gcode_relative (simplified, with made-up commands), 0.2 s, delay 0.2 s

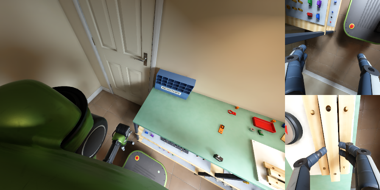R 433 -768 868, 0 0 -100, -100 -1 0, 26, tips 0 -22 145, 12 22 146, -12 21 147. L 204 240 705, 26 4 -97, -95 -15 -26, 126, tips 0 75 145, 12 -74 147, -12 -74 147. Base. Camera 98 32 1578, 54 29 -79, 46 -89 0

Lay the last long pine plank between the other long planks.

T1 G91 G1 X-1.1 Y0.1 Z-3.8 A-0.2 B0.5 C0.0 S11.9
